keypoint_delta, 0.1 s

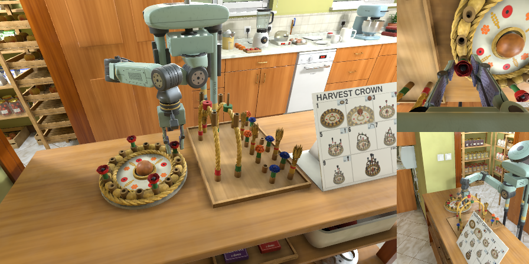R -99 442 608, 0 100 0, -97 0 -23, 34. Base. Camera 522, -2 54 84, 100 4 0

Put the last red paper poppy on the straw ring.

R500499500516500504484501497 B500500500
